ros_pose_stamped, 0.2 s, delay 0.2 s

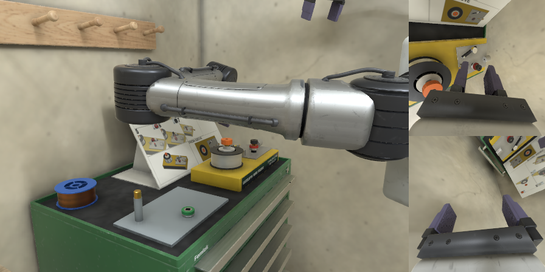R 554 -99 484, 34 0 -94, 0 100 -1, 94. L 594 200 179, 55 -40 -73, 31 -71 63, 34. Base. Camera -273 628 351, 90 -36 -23, -38 -93 -1
right_pose: {position: {x: 0.5535, y: -0.0987, z: 0.4839}, orientation: {x: -0.002, y: 0.985, z: -0.003, w: 0.173}}
right_gripper: {position: 0.0940}
left_pose: {position: {x: 0.5941, y: 0.2003, z: 0.1793}, orientation: {x: 0.898, y: 0.246, z: 0.227, w: 0.287}}
left_gripper: {position: 0.0341}
base: {forward: 0.0000, left: 0.0000, turn_left: 0.000}

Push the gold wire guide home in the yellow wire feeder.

right_pose: {position: {x: 0.5536, y: -0.0990, z: 0.4839}, orientation: {x: -0.002, y: 0.985, z: -0.003, w: 0.173}}
left_pose: {position: {x: 0.5598, y: 0.2948, z: 0.2536}, orientation: {x: 0.750, y: 0.054, z: 0.500, w: 0.430}}
